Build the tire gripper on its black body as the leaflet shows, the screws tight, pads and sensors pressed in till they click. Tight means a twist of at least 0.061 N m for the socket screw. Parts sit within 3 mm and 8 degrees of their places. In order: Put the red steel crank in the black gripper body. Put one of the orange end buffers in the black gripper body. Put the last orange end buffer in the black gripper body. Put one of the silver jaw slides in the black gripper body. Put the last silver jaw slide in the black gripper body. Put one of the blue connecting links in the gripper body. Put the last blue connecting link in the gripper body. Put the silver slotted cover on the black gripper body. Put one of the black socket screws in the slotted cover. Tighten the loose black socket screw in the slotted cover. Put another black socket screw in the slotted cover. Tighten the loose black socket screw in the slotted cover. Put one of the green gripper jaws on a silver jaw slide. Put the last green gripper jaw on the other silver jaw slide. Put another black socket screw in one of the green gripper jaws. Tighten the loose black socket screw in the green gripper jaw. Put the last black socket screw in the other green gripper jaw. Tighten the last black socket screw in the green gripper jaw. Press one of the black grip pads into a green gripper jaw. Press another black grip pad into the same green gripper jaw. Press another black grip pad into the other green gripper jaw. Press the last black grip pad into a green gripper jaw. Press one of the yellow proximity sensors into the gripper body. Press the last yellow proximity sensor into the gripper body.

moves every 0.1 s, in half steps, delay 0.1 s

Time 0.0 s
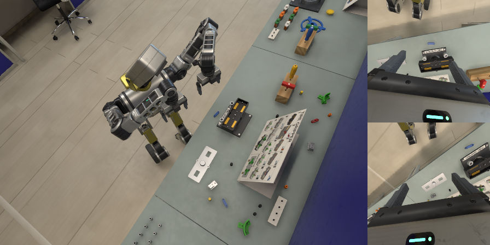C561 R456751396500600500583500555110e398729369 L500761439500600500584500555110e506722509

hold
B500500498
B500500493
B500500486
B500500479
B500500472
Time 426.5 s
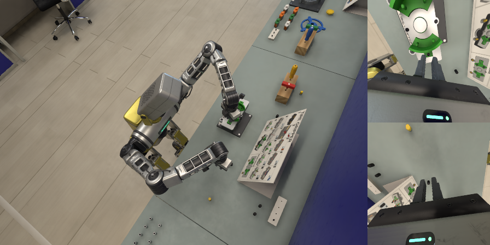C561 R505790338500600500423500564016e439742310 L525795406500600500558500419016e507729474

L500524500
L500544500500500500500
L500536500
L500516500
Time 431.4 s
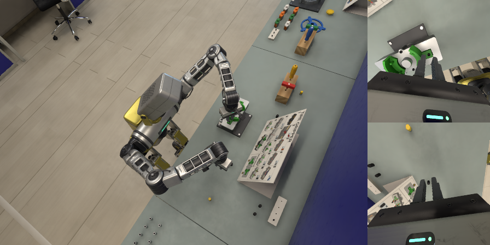C561 R505790338500600500423500564016e439742310 L526796406500600500416500446016e513738477

L500500500501382499500
L500500500500382500500
L500500500500382500500e485478495
L500498500500382500500
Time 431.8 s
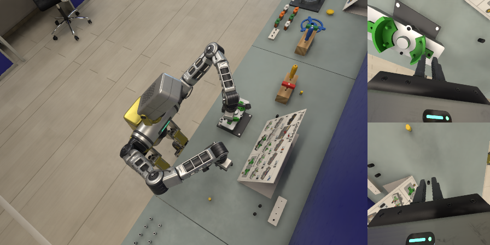C561 R505790338500600500423500564016e439742310 L526796406500600500487500401016e510733476

L500500500500382500500
L500500500500390500500e481474491
L500500500500430500500
L500504500500474500500
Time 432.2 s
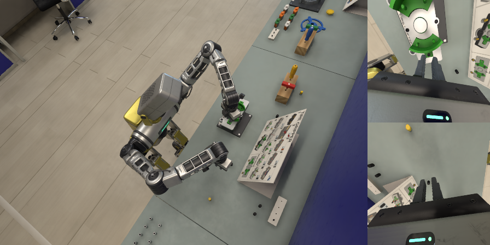C561 R505790338500600500423500564016e439742310 L526795406499600500557500418016e506729474

L500524500
L500542500
L500536500
L500516500
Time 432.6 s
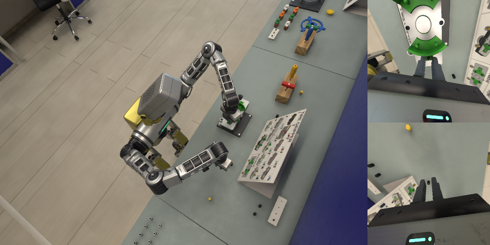C561 R505790338500600500423500564016e439742310 L526802406499600500558501419016e508729473

L500504500
L501502501501500499484
hold
L500500500500500500500
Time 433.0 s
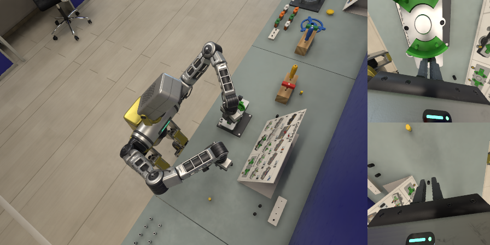C561 R505790338500600500423500564016e439742310 L526802406500600501558501419007e508729473

hold
hold
hold
L500500500500542500500
L501500501500584500500e518526511
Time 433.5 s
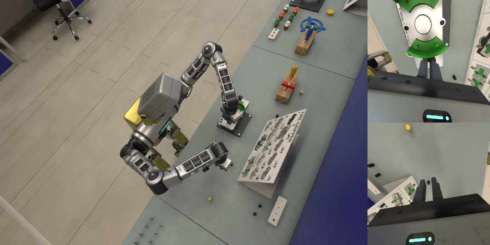C561 R505790338500600500423500564016e439742310 L526802406500600500556501417007e508730473

L501500501500602500500
L500500500500602500500
L500500500500602500500
L500500500500604500500e515526508
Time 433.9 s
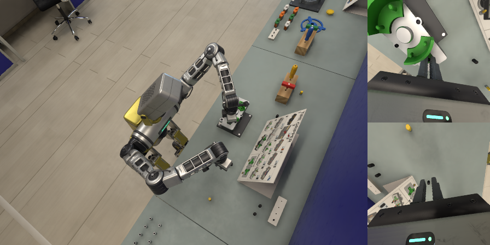C561 R505790338500600500423500564016e438742310 L526802406500600501486501401007e512735475

L500500500500604500500
L500500500500604500500
L499500501501602501500
L501500501501602501500e513520505
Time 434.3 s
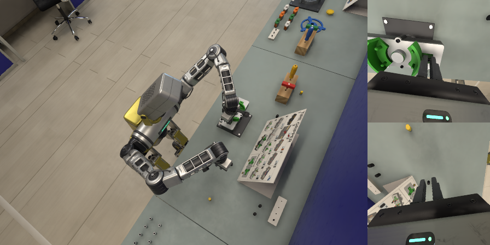C561 R505790338500600500423500564016e439742310 L526802406500600500421500438007e514739476

L501500501499604501500
L500500500499596501500
L500500500500562500500
hold
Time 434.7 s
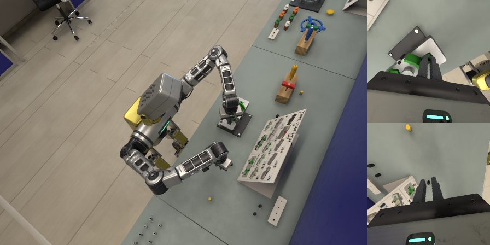C561 R505790338500600500423500564016e439742310 L526802406500600500400500503007e516743477

hold
hold
L500500500500500500514
L500500500500500500509
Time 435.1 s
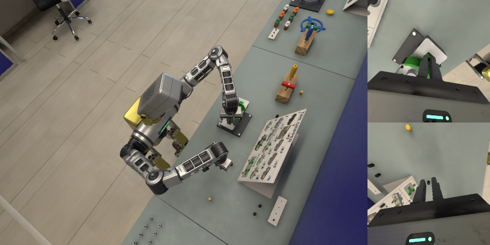C561 R505790338500600500423500564016e439742310 L526802406500600500400500508012e516743477

hold
hold
L500484500
L500456500
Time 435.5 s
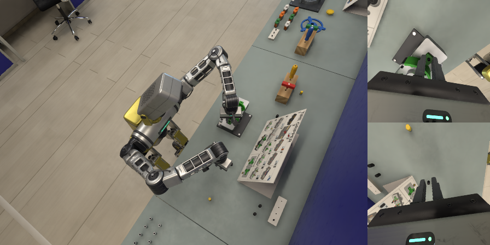C561 R505790338500600500423500564016e439742310 L526802406500600501400499508016e516742477

L501450499
L500474500
hold
hold
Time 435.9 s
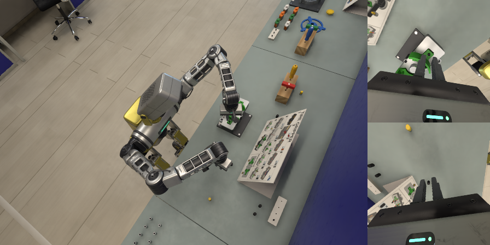C561 R505790338500600500423500564016e439742310 L526795406500600500400500508016e514740477

L500500500
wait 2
R500472500 L500496500
R500448500 L500488500e500502500
R499448501 L500468500e497496500
